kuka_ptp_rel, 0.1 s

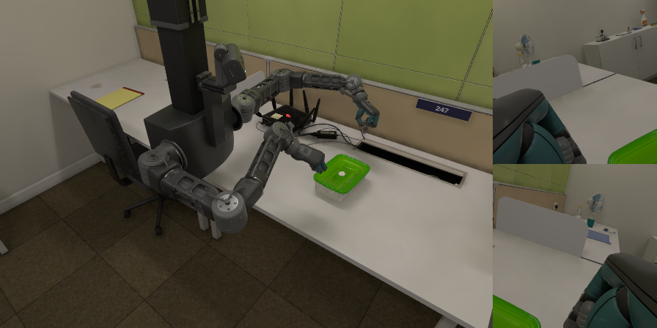R joints 86 6 -80 111 34 -92 104, 460 168 190, 24 36 -90, 97 -4 25, 0, tips 21 44 80, 18 48 125, 6 43 74, -10 41 66. L joints 75 95 -69 91 -50 55 156, 506 515 191, 13 -41 -90, -94 23 -24, 0, tips 21 -44 80, 17 -47 124, 6 -43 75, -10 -40 66. Torso joints 166. Base. Camera 809 -741 955, -48 63 -61, 81 59 -4

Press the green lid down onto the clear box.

END
